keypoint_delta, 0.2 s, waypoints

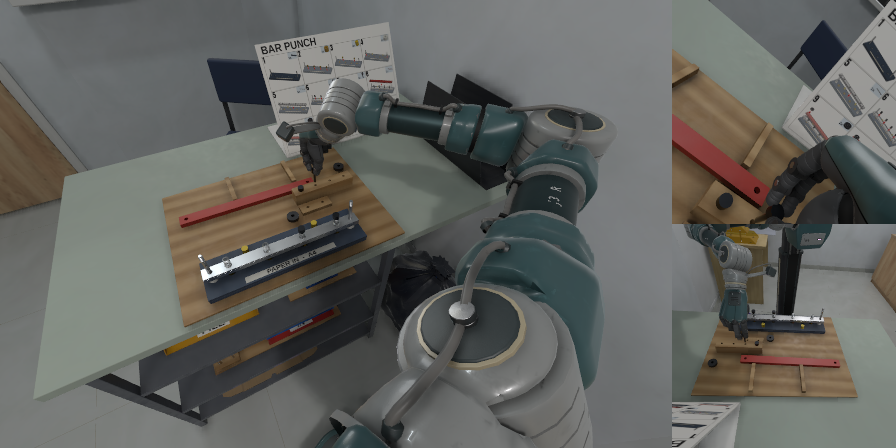R -52 450 563, 0 100 0, -47 0 88, 6, tips 16 35 124, 24 57 125, 7 56 125, -10 42 56, -22 42 51. Base. Camera 1348, 0 76 65, 100 0 0

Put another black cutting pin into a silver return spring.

R500500499497500506503500495t501513496i498492497m499493497r500501499l501499500 B500500500
